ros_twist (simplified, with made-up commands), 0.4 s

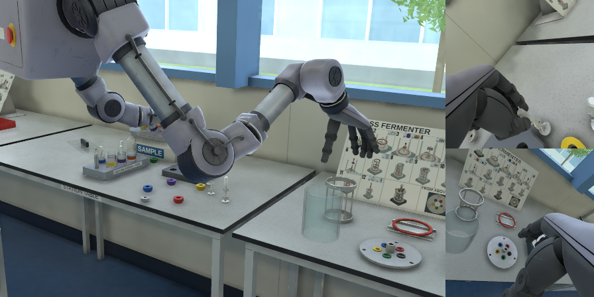R 551 -419 1104, 0 0 -100, 100 -9 0, 96, tips 15 -12 123, 26 105 124, 5 106 125, -16 106 122, -40 102 103. L 655 255 886, 8 -1 -100, -99 13 -8, 7, tips 15 -33 125, 21 -57 126, 5 -53 125, -11 -40 66, -27 -38 60. Base. Camera -370 -1117 1425, 60 76 -27, 79 -61 3

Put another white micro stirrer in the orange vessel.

right_twist: {linear: {x: 0.000, y: 0.000, z: 0.000}, angular: {x: 0.00, y: 0.00, z: 0.00}}
right_gripper: {position: 0.096}
right_thumb: {thumb_x: 0.000, thumb_y: 0.000, thumb_z: 0.000}
right_index: {index_x: 0.000, index_y: 0.000, index_z: 0.000}
right_middle: {middle_x: 0.000, middle_y: 0.000, middle_z: 0.000}
right_ring: {ring_x: 0.000, ring_y: 0.000, ring_z: 0.000}
right_little: {little_x: 0.000, little_y: 0.000, little_z: 0.000}
left_twist: {linear: {x: 0.000, y: -0.001, z: 0.063}, angular: {x: 0.00, y: 0.00, z: 0.00}}
left_gripper: {position: 0.000}
left_thumb: {thumb_x: 0.003, thumb_y: -0.024, thumb_z: -0.008}
left_index: {index_x: -0.001, index_y: 0.014, index_z: -0.007}
left_middle: {middle_x: 0.000, middle_y: 0.008, middle_z: -0.005}
left_ring: {ring_x: 0.000, ring_y: 0.000, ring_z: -0.012}
left_little: {little_x: 0.000, little_y: 0.000, little_z: -0.011}
cmd_vel: {linear: {x: 0.000, y: 0.000}, angular: {z: 0.000}}
